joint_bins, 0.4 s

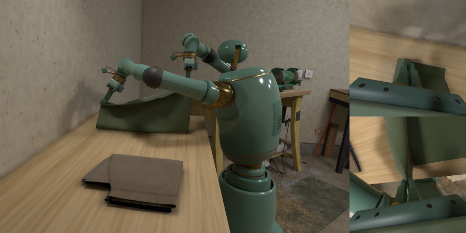R joints 144 -23 -75 70 -91 111 34, 312 218 1057, -9 15 -99, 50 -85 -17, 7. L joints 130 50 -107 81 -139 103 26, 680 426 945, 35 38 -85, 50 -85 -17, 7. Torso joints 154. Base. Camera -293 1326 1231, 50 -83 -27, -85 -53 6

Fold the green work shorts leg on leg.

115 142 127 150 126 117 139 18 125 121 126 124 126 129 130 17 128 128 128 128
